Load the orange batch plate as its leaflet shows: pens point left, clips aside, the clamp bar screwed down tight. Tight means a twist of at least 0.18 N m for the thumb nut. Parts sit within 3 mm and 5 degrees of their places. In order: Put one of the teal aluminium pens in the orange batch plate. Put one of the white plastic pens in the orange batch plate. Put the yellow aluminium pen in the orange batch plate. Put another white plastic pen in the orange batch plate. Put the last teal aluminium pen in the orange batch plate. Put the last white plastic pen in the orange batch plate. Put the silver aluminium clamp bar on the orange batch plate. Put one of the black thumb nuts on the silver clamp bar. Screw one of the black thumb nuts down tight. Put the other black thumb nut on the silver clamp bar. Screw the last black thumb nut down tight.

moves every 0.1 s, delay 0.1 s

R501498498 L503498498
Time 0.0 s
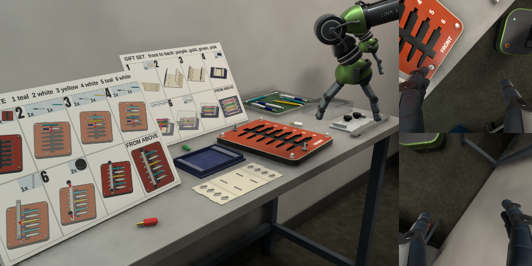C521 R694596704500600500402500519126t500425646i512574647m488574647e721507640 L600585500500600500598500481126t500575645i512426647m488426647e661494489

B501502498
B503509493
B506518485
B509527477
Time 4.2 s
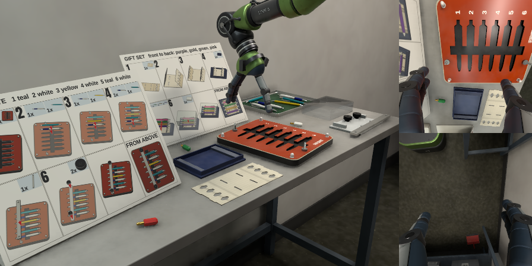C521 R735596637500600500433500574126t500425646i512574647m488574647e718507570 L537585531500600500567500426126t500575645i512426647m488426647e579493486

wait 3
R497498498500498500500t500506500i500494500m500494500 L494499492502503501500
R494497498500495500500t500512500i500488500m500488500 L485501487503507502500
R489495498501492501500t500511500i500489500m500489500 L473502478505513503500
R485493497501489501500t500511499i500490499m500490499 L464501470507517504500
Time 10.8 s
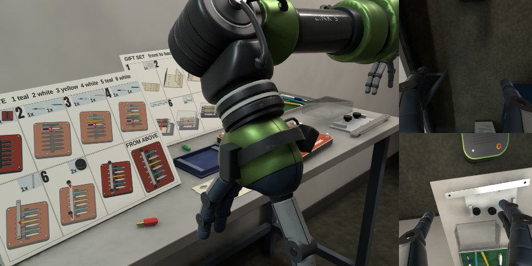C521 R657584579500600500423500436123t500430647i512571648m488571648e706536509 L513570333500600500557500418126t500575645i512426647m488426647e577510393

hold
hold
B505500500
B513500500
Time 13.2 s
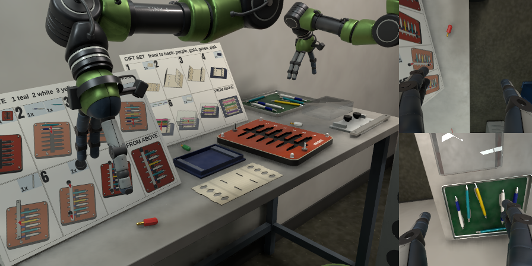C521 R605584636500600500423500436126t500425646i512573647m488573647e655536566 L462570389500600500557500418126t500575645i512426647m488426647e525510450

hold
hold
hold
hold
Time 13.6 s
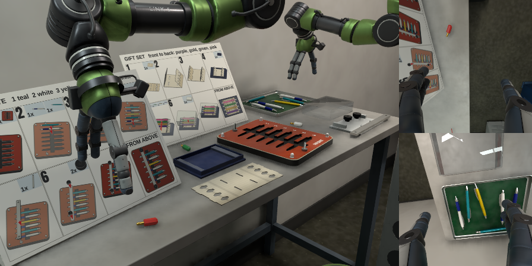C521 R605584636500600500423500436126t500425646i512573647m488573647e654536566 L462570390500600500557500418126t500575645i512426647m488426647e525510450

hold
hold
R501502500t500508500i500493500m500493500
R499506502t500512500i500489500m500489500
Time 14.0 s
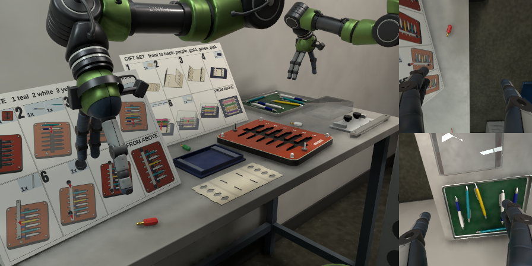C521 R605584636500600500423500436126t500425646i512573647m488573647e654536566 L462570389500600500557500418126t500575645i512426647m488426647e525510450

R497512503t500511500i500489500m500489500
R496516504t500511499i500490499m500490499
R496518504500501500500t500511500i500490500m500490500
R497519503t500511500i500489500m500489500
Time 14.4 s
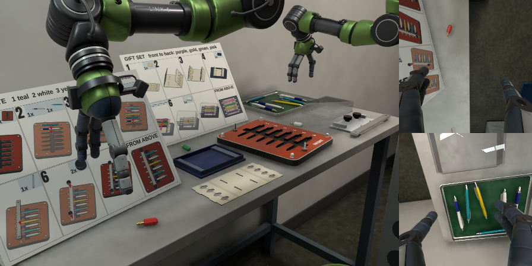C521 R603588637500600500423500436102t500440646i512559647m488559647e654536567 L462570390500600500557500418126t500575645i512426647m488426647e525510450

R497519502t500512500i500488500m500488500
R497519502t500511500i500489500m500489500
R497519503t500511500i500489500m500489500
R496519504t500512500i500488500m500488500
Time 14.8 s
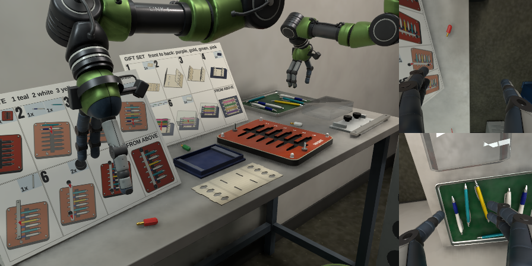C521 R602594638500600500423500437075t500454646i512546647m488546647e652535568 L462570390500600500557500418126t500575645i512426647m488426647e525510450

R496519503500501501500t500512500i500488500m500488500
R496518503t500512500i500488500m500488500
R497515501t500512500i500488500m500488500
R498512501t500513500i500487500m500487500
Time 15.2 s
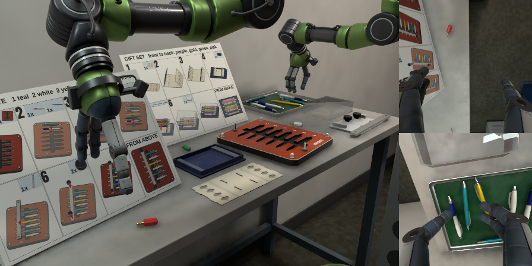C521 R601600639500600500422500437047t500468646i512532647m488532647e651535570 L462570390500600500557500418126t500575645i512426647m488426647e525510450

Rt500511500i500488500m500488500
Rt500506498i500495499m500495499
R501501500t500503500i500497500m500497500
Rt500506499i500496499m500496499
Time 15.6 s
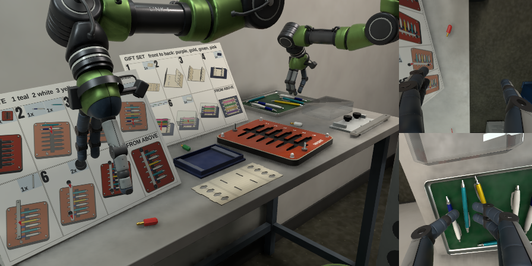C521 R600602639499600500422500437024t500480645i512521647m488521647e650535571 L462570390500600500557500418126t500575645i512426647m488426647e525510450

Rt500511496i500491497m500491497
Rt500502499i500497499m500497499
R502500500t500498501i500499501m500499501
R502504501t500498502i500502501m500502501
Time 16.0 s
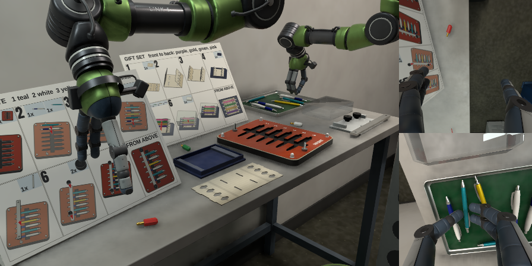C521 R600602639499600500422500437012t500486643i512515645m488515645e650535571 L462570390500600500557500418126t500575645i512426647m488426647e525510450

R503508502t500497502i500501501m500501501
R503513502
R502516501
R502517500
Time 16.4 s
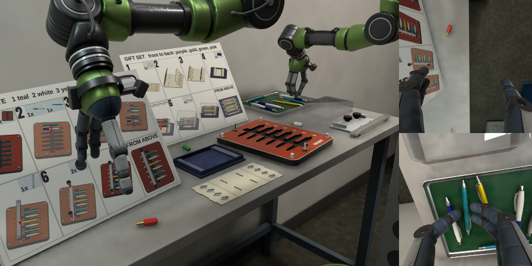C521 R600605640499600500422500437017t500483646i512517646m488517646e650535571 L462570390500600500557500418126t500575645i512426647m488426647e525510450

R501515500
R501513500
R501510500
hold
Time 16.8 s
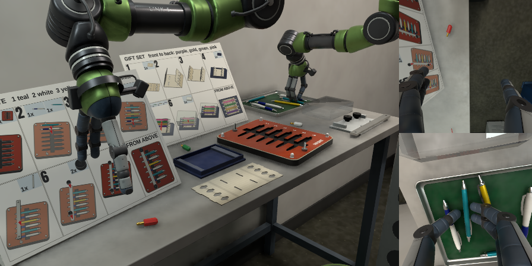C521 R600610640499600500422500437018t500482646i512517646m488517646e649535572 L462570390500600500557500418126t500575645i512426647m488426647e525510450

R502503500
hold
hold
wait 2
Rt500505500i500495500m500495500
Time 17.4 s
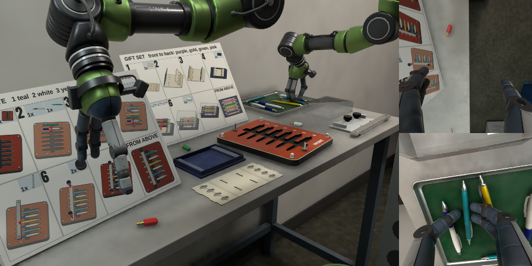C521 R600611640499600500422500437018t500482646i512517646m488517646e649534572 L462570390500600500557500418126t500575645i512426647m488426647e525510450

R501500499
Rt500506500i500495500m500495500
Rt500506500i500495500m500495500
Rt500505500i500495500m500495500
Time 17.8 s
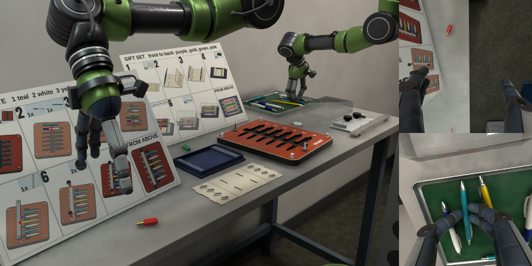C521 R600611640499600500422500437008t500488646i512512647m488512647e649534572 L462570390500600500557500418126t500575645i512426647m488426647e525510450

R502500500t500501500i500499500m500499500
Rt500504498i500498499m500497499
Rt500506497i500496498m500496498
hold
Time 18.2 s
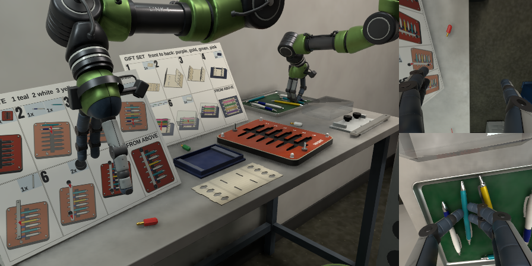C521 R600611640499600500422500437006t500489646i512511647m488512647e649534572 L462570390500600500557500418126t500575645i512426647m488426647e525510450

Rt500507498i500494498m500494498
Rt500506498
R501498499
R501496499i500495498
R501493499
R501492499
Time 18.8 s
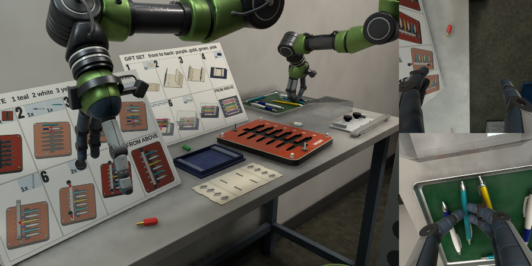C521 R600611639499600500422500437002t500491645i512509646m488510647e649535572 L462570390500600500557500418126t500575645i512426647m488426647e525510450

R501489500
R501487500t500503499i500498500m500498499
R501486501
R501486501
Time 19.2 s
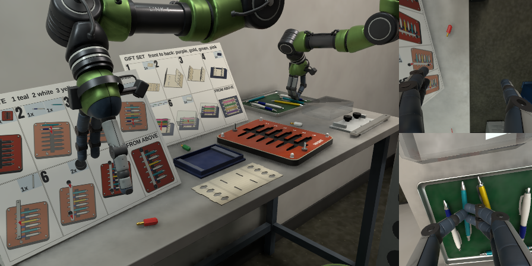C521 R600608639499600500422500437000t500495644i512506645m488506645e649535571 L462570390500600500557500418126t500575645i512426647m488426647e525510450

R501490501i500498499m500498499
Rt500502499
hold
hold
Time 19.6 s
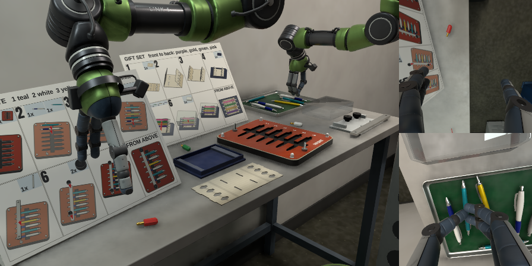C521 R600604639499600500422500437000t500496644i512506645m488506645e650535571 L462570390500600500557500418126t500575645i512426647m488426647e525510450

Rm500498500
R502500500t500498500i500501500m500501500
R502501499t500492501i500507501m500507501
Rt500487502i500510501m500510501
hold
R501500500i500506501m500506501
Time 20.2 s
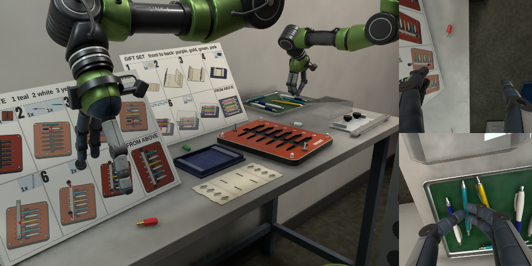C521 R600604639499600500422500437004t500489644i512511646m488511646e650535571 L462570390500600500557500418126t500575645i512426647m488426647e525510450

hold
hold
R501500500
R502504500
R502508500
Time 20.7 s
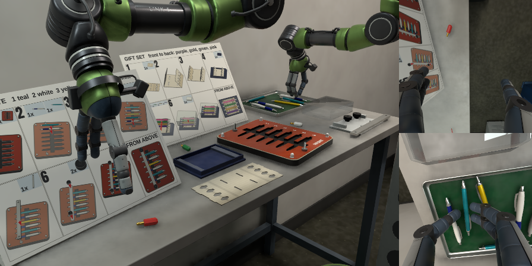C521 R600605639499600500422500437017t500483646i512516647m488516647e650535571 L462570390500600500557500418126t500575645i512426647m488426647e525510450

R502513500
R502515501
R502515501
R502513501
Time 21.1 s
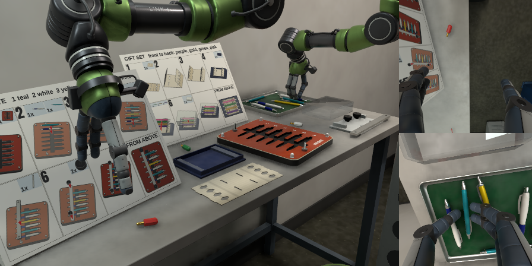C521 R600608639499600500422500437017t500483646i512516647m488516647e649535571 L462570390500600500557500418126t500575645i512426647m488426647e525510450

R501510501
R501507500
R501504500
hold
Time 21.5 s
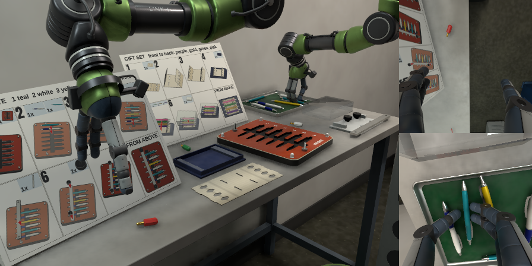C521 R601611640499600500422500437017t500483645i512516647m488516647e649534572 L462570390500600500557500418126t500575645i512426647m488426647e525510450

hold
hold
Rt500504500i500496500m500496500
R500502499i500495500m500495500
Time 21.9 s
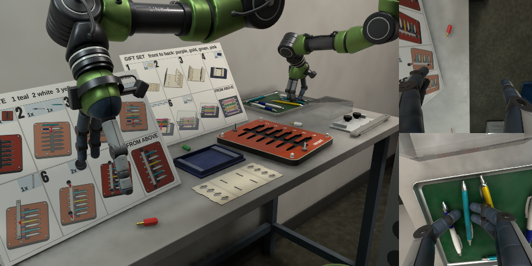C521 R601611640500600500422500437017t500483645i512516647m488516647e648534572 L462570389500600500557500418126t500575645i512426647m488426647e525510450

Rt500505500m500495500
Rt500505500i500495500m500495500
Ri500495500m500495500
Rt500499500i500498500m500499500
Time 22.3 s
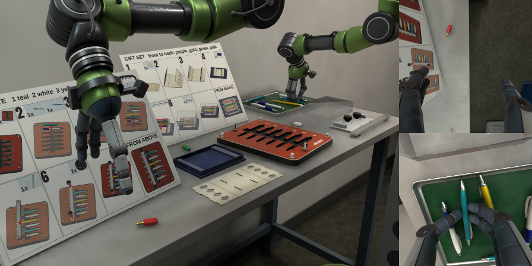C521 R600611640500600500422500437008t500487645i512512647m488512647e648534572 L462570390500600500557500418126t500575645i512426647m488426647e525510450

Rt500503499i500498499m500497499
Rt500506498i500497498m500496498
Rt500506498
Rt500506498i500496499
hold
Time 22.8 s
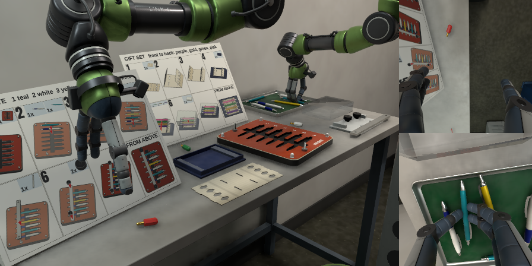C521 R600611640500600500422500437006t500487645i512511646m488511647e648534572 L462570390500600500557500418126t500575645i512426647m488426647e525510450

hold
R502500499
R502498499
R502495499
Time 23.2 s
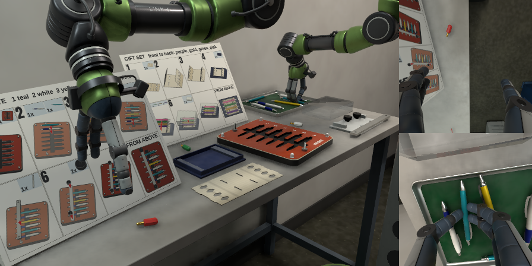C521 R600611640499600500422500437006t500488645i512510647m488511647e648534572 L462570390500600500557500418126t500575645i512426647m488426647e525510450

R502491499
R502487498
R502486498i500496498m500496499
R501485499t500502499
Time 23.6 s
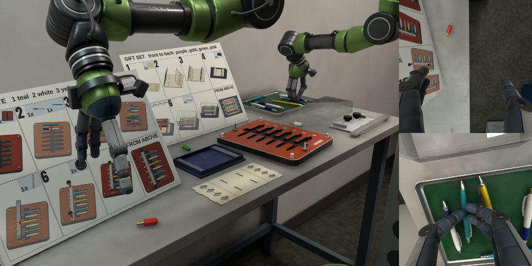C521 R600609639499600500422500437000t500492644i512508646m488508646e649535571 L462570390500600500557500418126t500575645i512426647m488426647e525510450

R501485500
R501489500t500501502i500498501m500498501
Ri500499502
Ri500498501
